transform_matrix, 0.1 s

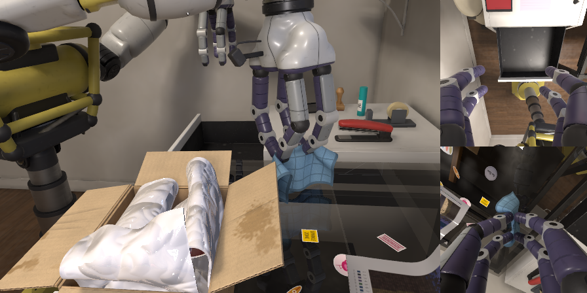R 912 -79 876, 5 -2 -100, -77 64 -5, 0, tips 30 -11 235, 29 13 235, -29 12 235, -29 -13 235. L 553 387 984, 0 0 -100, 21 -98 0, 154, tips 29 93 235, 29 -86 235, -29 -86 235, -29 86 235. Camera 1032 -636 1125, -41 82 -40, 91 41 -7
right matrix: -0.638 -0.768 0.052 0.912 -0.770 0.638 -0.020 -0.079 -0.018 -0.053 -0.998 0.876; gripper: 0.000; thumb: 0.030 -0.011 0.235; index: 0.029 0.013 0.235; middle: -0.029 0.012 0.235; ring: -0.029 -0.013 0.235
left matrix: 0.977 0.211 0.001 0.553 0.211 -0.977 -0.002 0.387 0.000 0.002 -1.000 0.984; gripper: 0.154; thumb: 0.029 0.093 0.235; index: 0.029 -0.086 0.235; middle: -0.029 -0.086 0.235; ring: -0.029 0.086 0.235

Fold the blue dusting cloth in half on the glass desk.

right matrix: -0.509 -0.857 0.074 0.899 -0.860 0.510 -0.012 -0.079 -0.028 -0.070 -0.997 0.877; thumb: 0.029 0.014 0.222; index: 0.029 -0.022 0.217; middle: -0.029 -0.023 0.216; ring: -0.029 0.022 0.216
left matrix: 0.977 0.211 0.000 0.553 0.211 -0.977 0.000 0.387 0.000 0.001 -1.000 0.984; gripper: 0.137; thumb: 0.029 0.085 0.235; index: 0.029 -0.075 0.235; middle: -0.029 -0.075 0.235; ring: -0.029 0.075 0.235
